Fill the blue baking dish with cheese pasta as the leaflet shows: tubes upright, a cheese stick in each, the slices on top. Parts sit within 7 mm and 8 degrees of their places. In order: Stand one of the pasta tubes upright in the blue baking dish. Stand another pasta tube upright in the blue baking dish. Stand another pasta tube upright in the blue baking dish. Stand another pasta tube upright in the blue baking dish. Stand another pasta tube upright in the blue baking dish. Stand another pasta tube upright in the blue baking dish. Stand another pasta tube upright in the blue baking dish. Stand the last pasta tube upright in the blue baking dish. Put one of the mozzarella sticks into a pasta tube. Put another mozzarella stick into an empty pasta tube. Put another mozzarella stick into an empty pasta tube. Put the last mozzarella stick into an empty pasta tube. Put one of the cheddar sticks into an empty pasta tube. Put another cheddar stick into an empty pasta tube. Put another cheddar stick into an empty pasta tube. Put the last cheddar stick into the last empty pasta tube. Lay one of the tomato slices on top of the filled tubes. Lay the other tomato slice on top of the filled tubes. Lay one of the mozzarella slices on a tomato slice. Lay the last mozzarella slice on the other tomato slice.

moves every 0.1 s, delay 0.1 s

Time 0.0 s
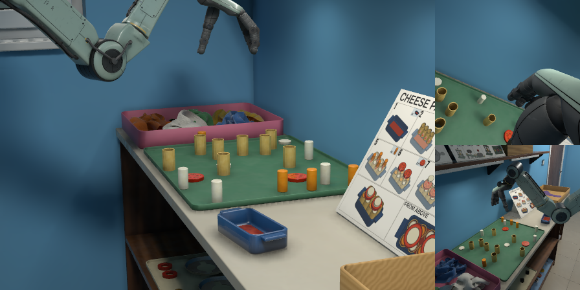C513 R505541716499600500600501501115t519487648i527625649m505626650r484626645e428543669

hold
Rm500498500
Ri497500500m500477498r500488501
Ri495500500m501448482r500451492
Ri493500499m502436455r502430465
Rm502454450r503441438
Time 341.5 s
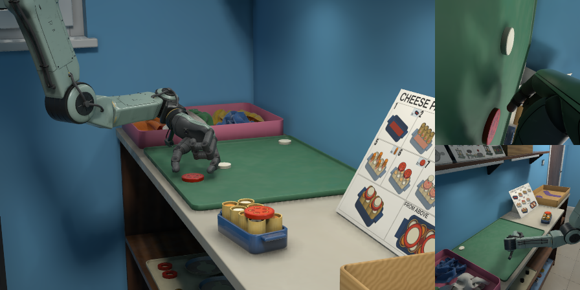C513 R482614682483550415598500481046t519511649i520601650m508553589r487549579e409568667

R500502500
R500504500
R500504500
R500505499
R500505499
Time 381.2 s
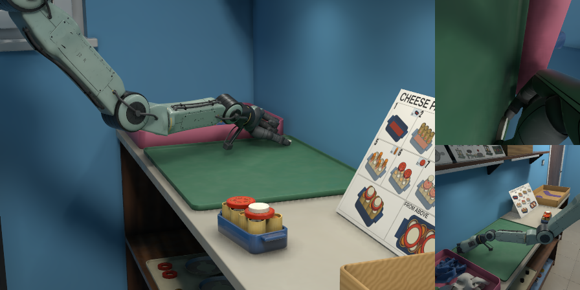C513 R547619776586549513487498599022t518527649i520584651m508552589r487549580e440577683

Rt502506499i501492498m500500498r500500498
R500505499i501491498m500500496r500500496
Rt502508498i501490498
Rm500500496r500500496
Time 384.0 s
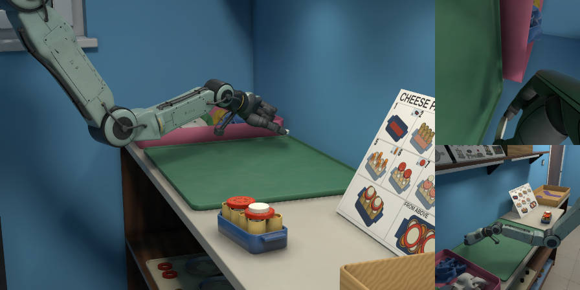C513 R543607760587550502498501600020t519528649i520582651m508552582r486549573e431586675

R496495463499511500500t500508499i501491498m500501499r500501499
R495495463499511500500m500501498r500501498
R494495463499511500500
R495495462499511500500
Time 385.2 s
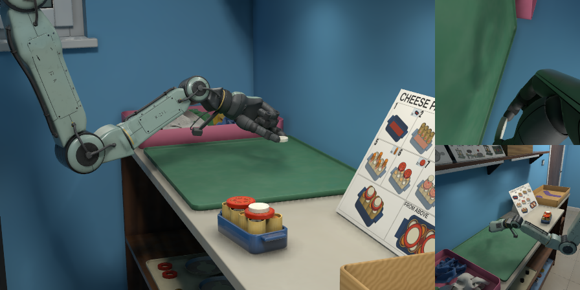C513 R537600707578550462543501590021t518527649i520581650m508553580r486550571e414597657

R496494463499511500500
R495495463499511500500
R494496463499510500500
R494496462499510500500
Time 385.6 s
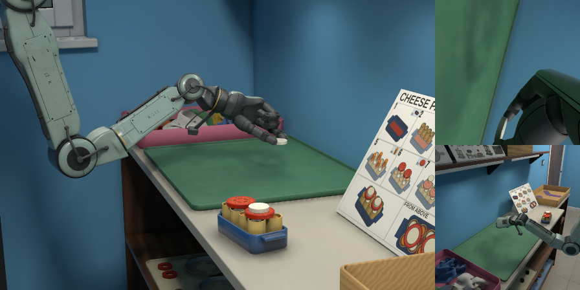C513 R535598690571550450557501582021t518527649i520581650m508553580r486550571e410598653

R494495461499511500500
R493496462500510500500
R492498463500509500500
R490499463499509500500
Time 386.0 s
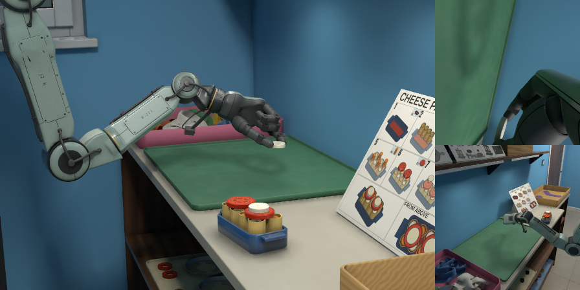C513 R532596672563550440568501573021t518527649i520581650m508553580r486550571e406599649

R490498463499509500500
R490500464500509500500
R491500465500509500500
R490501464499508500500
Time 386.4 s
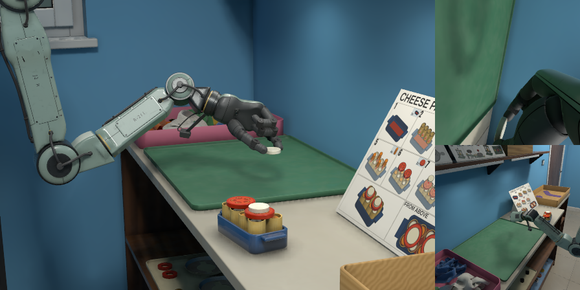C513 R528596655555550433577501563021t518527649i520581650m508553580r486550571e402600646

R489501463499508500500t499508499i501493499
R489501463499509500500t499507499i501494499
R490501463500509500500i501493499m500500501r500500501
R491500464500509500500t501507499i501493499
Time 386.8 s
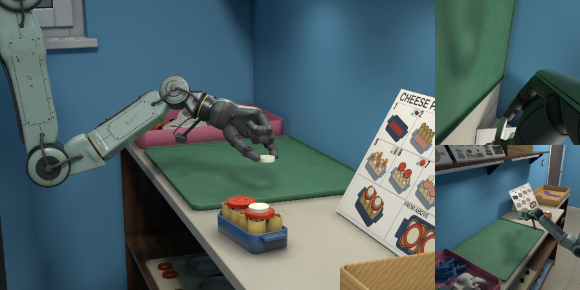C513 R523596638546550426585501553020t517528649i520581651m508553580r486550571e397600644

R491499464499509500500
R489500464499508500500t501508498i501492498
R488501464500508500500i501493498
R488500463500509500500i501492498
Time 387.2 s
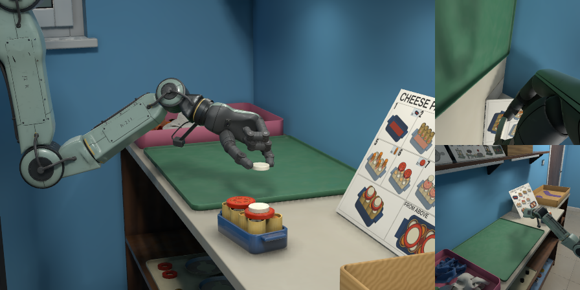C513 R519596621536550421591501542020t518528649i520581651m508553580r486550572e395600643

R489498463499509500500m500500499r500500499
R490498463499508500500t501508499
R491499463500508500500
R490500464500508500500m500500499
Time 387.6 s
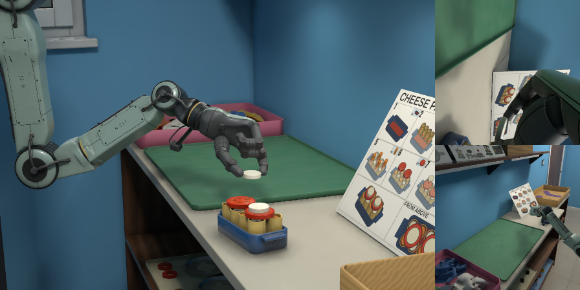C513 R514596604526550417595501530020t518528649i520581650m508553580r486550571e394600642

R490500466499508501500
R493500471499507501500
R495501476499506500500
R496505484t501507499i501493499
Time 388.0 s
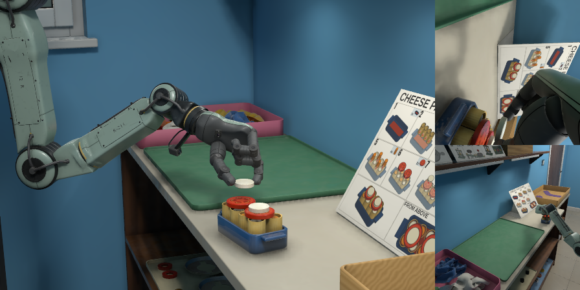C513 R510596589515550415598502519020t518528649i520581650m508553579r486550571e396600641

R497509491500502500500i501494499m500500501
R498510497t501506499r500500501
R500508500m500500502
R500505500t501507499r500499502
